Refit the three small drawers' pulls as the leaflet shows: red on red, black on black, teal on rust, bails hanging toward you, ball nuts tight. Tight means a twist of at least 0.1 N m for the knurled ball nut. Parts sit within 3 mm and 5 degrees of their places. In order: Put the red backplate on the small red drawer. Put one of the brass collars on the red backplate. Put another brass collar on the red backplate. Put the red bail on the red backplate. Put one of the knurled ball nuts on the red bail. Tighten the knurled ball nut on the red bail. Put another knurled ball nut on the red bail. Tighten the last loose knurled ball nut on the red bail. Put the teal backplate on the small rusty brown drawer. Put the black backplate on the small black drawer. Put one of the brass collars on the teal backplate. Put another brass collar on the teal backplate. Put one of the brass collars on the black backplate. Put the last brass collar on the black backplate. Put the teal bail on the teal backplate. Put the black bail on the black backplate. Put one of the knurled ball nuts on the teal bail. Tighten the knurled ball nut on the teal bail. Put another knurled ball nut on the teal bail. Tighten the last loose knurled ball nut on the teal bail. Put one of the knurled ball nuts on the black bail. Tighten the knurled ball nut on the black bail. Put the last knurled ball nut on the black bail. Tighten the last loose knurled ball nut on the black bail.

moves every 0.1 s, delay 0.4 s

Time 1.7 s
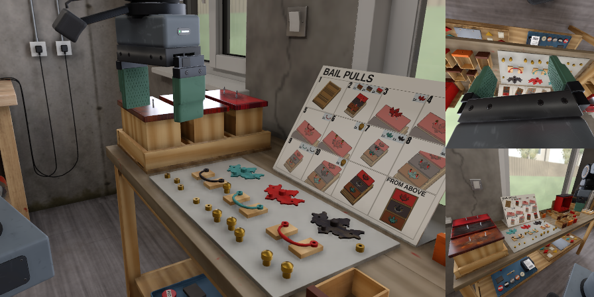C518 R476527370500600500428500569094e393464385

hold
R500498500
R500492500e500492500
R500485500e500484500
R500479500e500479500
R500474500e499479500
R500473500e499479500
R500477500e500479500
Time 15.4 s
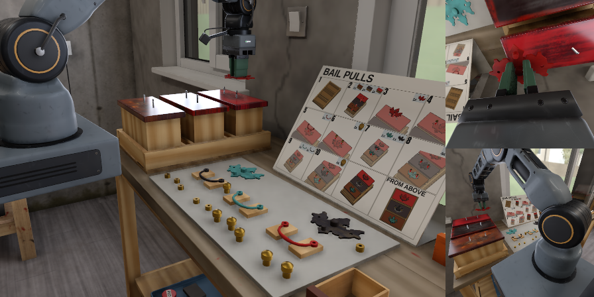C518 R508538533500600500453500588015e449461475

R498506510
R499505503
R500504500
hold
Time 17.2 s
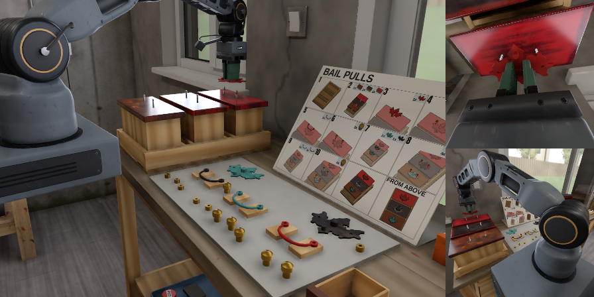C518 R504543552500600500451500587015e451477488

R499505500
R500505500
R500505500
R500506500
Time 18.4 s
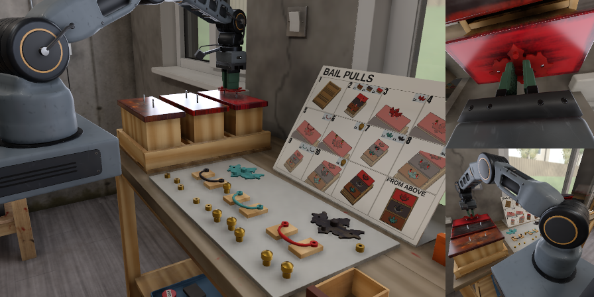C518 R503550552500600500451500587015e451479489

R499506500
R500505500
R500505500
R500504500
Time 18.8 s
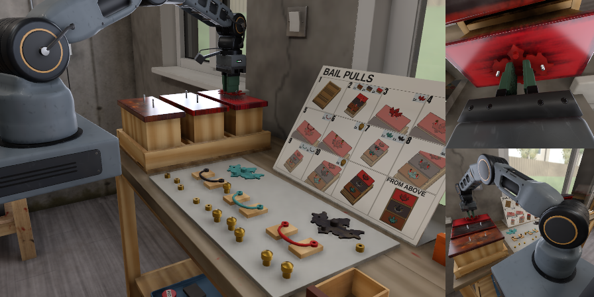C518 R503553552500600500451500587015e451479489

hold
hold
R500502499500500500514
R500502499500500500511
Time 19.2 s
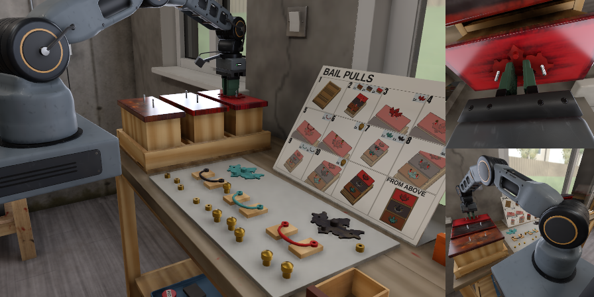C518 R503555552500600500451500587015e452480490

hold
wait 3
R499501501
R499497502
R499490501
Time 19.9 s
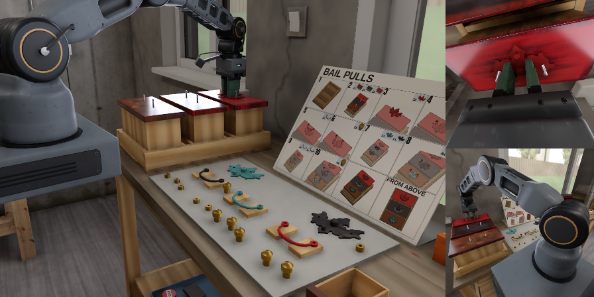C518 R503555551500600500451500587022e452480489

R499478498
R497470492500500500496
R491471481
R485476469
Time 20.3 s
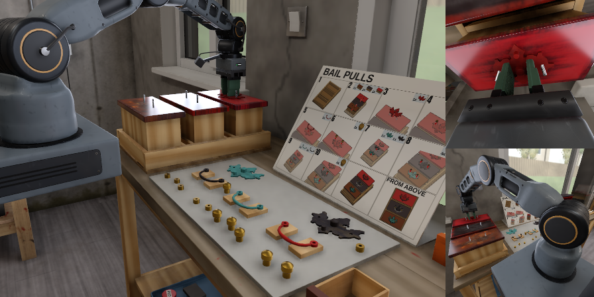C518 R503555552500600500451500587026e451480489

R478484455500500500506
R472493445
R471499439
R471501438
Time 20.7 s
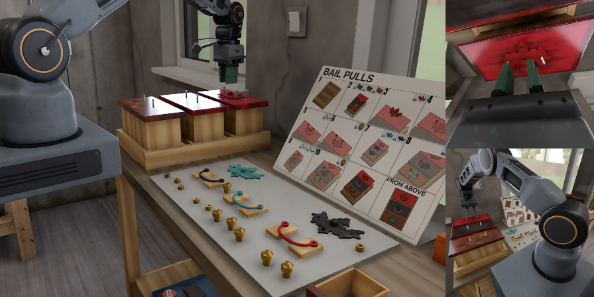C518 R500544547500600500451500587026e449472486

R471501438
R470500438
R470499438
R470499439
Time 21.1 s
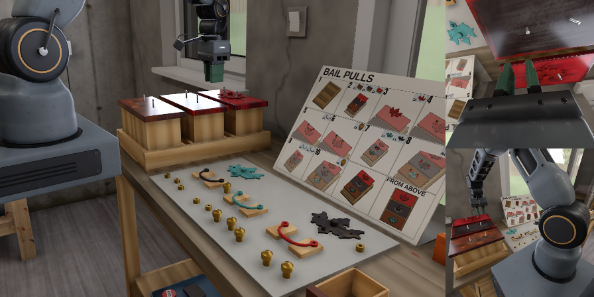C518 R489541524501600500451500587022e440452472

R471501441
R473506444
R477519454
R483534465
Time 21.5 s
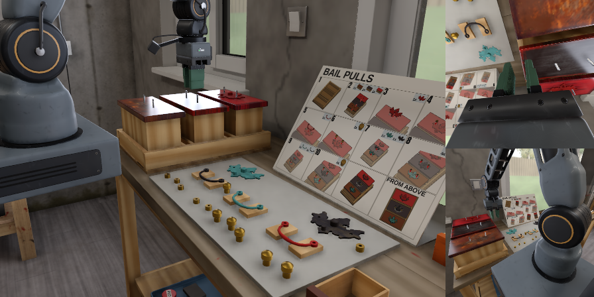C518 R476541498501600500451500587022e428440455

R488549476
R492558484
R496559489500501500500
R498555492
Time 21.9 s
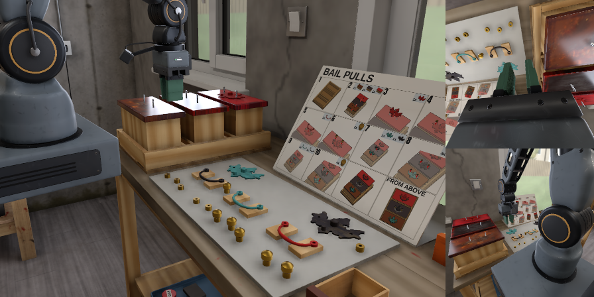C518 R465546477501600500451500587022e418435443

R499543495
R500531497
R501517499
R500509500
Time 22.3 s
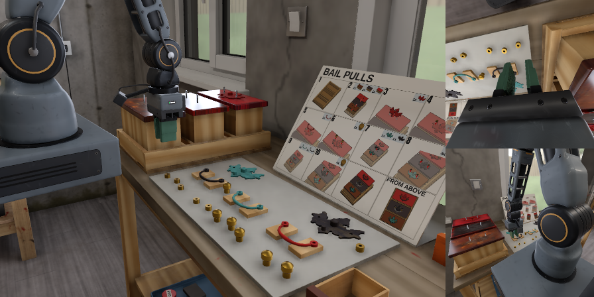C518 R462570471500600500452500588022e432440452

hold
hold
hold
hold
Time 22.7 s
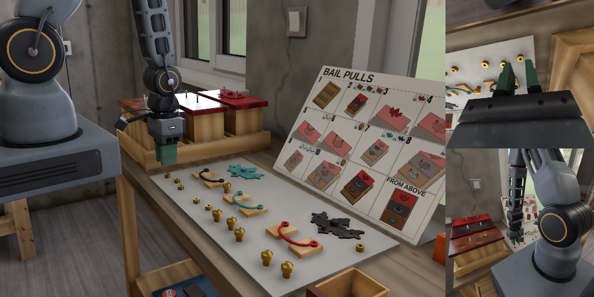C518 R462581470500600500452500588022e445449459

R501503500
R501506500
R500512501
R499516501
R499517501
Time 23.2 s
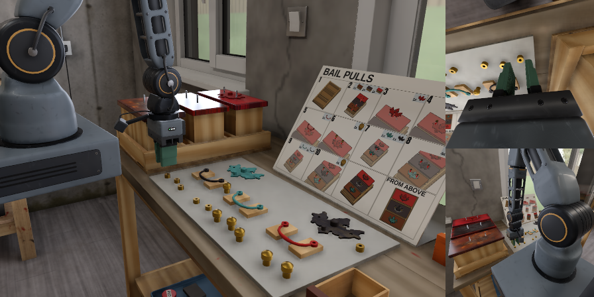C518 R462582470500600500452500588022e446449460

R500515501
R500510500
R500505500
hold
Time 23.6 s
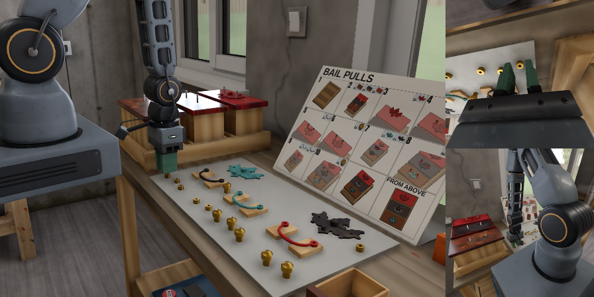C518 R462586470500600500452500588022e449453462

hold
R501500500500500500478
hold
R500500500
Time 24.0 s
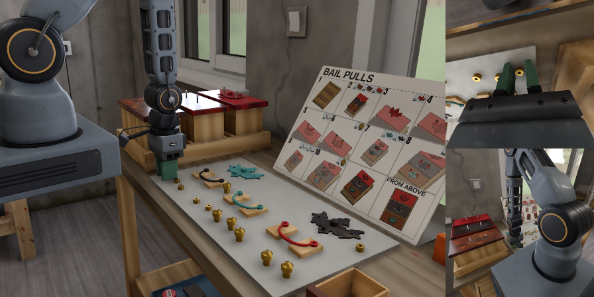C518 R462591470500600500452500588022e453457465

hold
hold
hold
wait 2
R500496500
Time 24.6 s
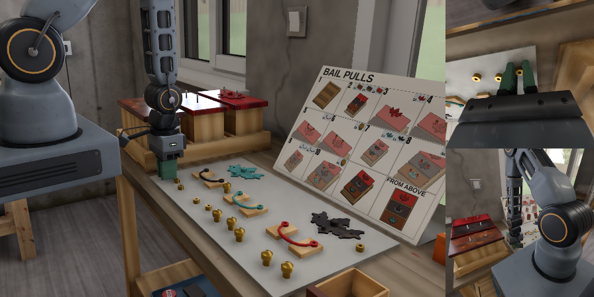C518 R462591470500600500452500588013e453457465

R500490500
R500479500
R500466501
R501452503
R501441506
R502436507
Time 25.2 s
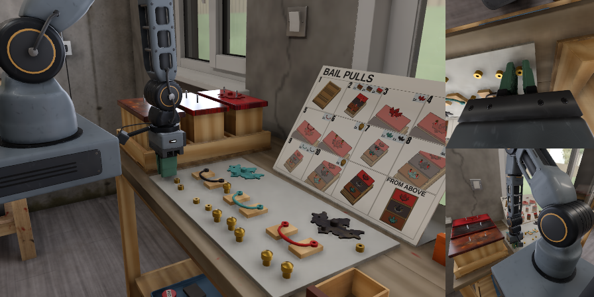C518 R462588470500600500452500588013e452455464

R503436509500499501500
R504441513
R506449519
R512464532499499500500
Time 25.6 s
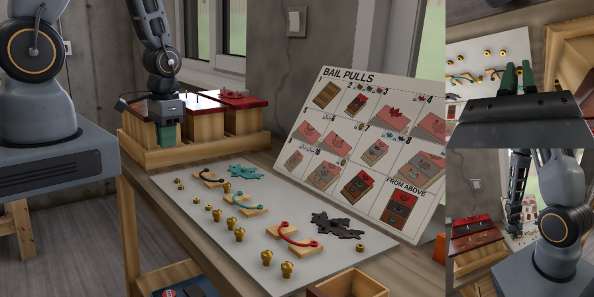C518 R462567472501600500452500588013e436442454

R518479544
R523491554
R525496559
R525499562
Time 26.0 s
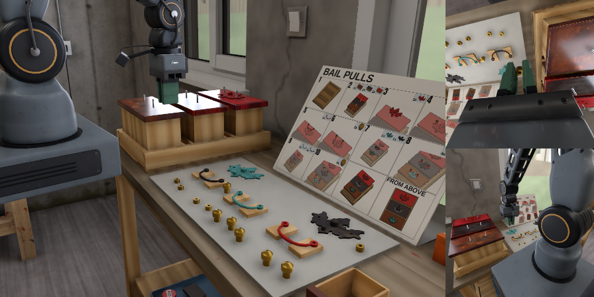C518 R464546477500600500451500587013e417435442

R526499563501499500500
R526499564
R525500564
R525501563
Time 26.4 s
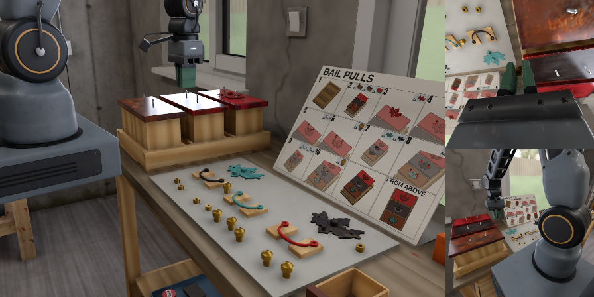C518 R474540501500600499450501587013e424438452

R524501562
R523501561501499499500
R522502559
R519505550
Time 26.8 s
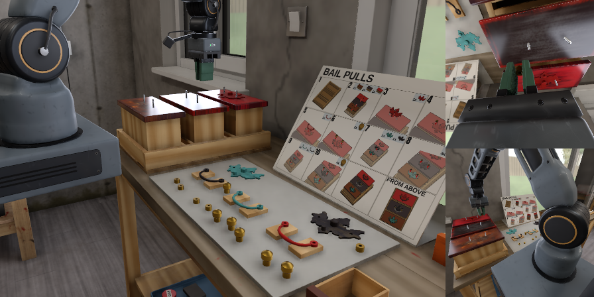C518 R485540527500600499450501586013e435448468

R516509538
R510512523
R506513511
R503511504
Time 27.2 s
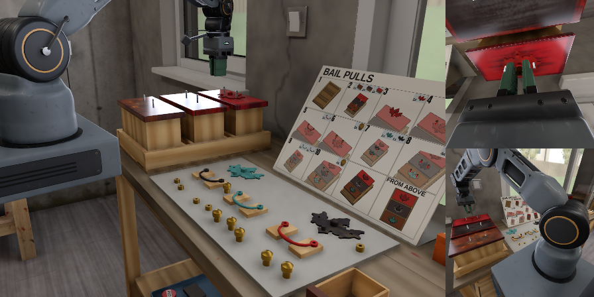C518 R495540551500600499449501586013e444465484

R502508501
R501505500
R500502500
R500501500
